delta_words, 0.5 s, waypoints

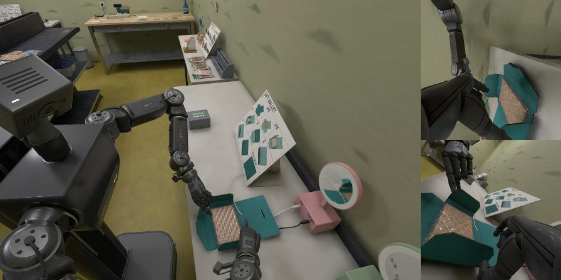R 113 702 276, 10 93 36, 22 -37 90, 32, tips 13 9 91, 13 70 92, 5 37 63, -8 34 55, -18 33 50. L -4 689 401, 70 71 -9, -5 18 98, 61, tips 13 11 103, 13 -89 104, 5 -36 63, -8 -34 55, -18 -33 50. Base. Camera 759, 0 67 74, 100 0 0

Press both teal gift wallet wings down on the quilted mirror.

R left 13 down 4 away 41 tipaway 0 close 1t500500500i500501501m500500500r500500501l500500500 L right 13 down 9 near 43 cw 1 tipright 2 open 1t500500501i501499500m500500500r500500500l500499500 B500500500
